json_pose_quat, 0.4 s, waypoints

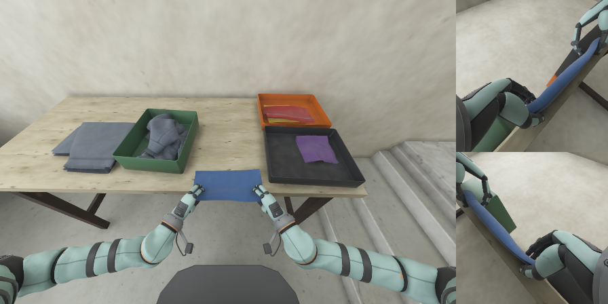R 401 -102 804, 69 33 -64, 58 28 77, 20, tips 13 23 104, 18 55 105, 3 56 105. L 402 99 803, 69 -34 -64, -58 29 -77, 20, tips 13 -22 104, 17 -54 106, 3 -55 105. Base. Head 0 40. Camera 165 0 1323, 64 0 -77, 0 -100 0
{"right": {"position": [0.401, -0.102, 0.804], "rotation": [0.226, 0.483, 0.766, 0.359], "gripper": 0.020, "thumb": [0.013, 0.023, 0.104], "index": [0.018, 0.055, 0.105], "middle": [0.003, 0.056, 0.105]}, "left": {"position": [0.402, 0.099, 0.803], "rotation": [0.225, -0.479, 0.769, -0.358], "gripper": 0.020, "thumb": [0.013, -0.022, 0.104], "index": [0.017, -0.054, 0.106], "middle": [0.003, -0.055, 0.105]}, "base": [0.000, 0.000, 0.000], "head": [0.000, 0.699]}

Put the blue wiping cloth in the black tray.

{"right": {"rotation": [0.227, 0.482, 0.766, 0.359], "gripper": 0.014, "thumb": [0.013, 0.027, 0.104], "index": [0.017, 0.051, 0.105], "middle": [0.004, 0.053, 0.105]}, "left": {"gripper": 0.001, "thumb": [0.013, -0.033, 0.102], "index": [0.017, -0.045, 0.103], "middle": [0.003, -0.050, 0.104]}}
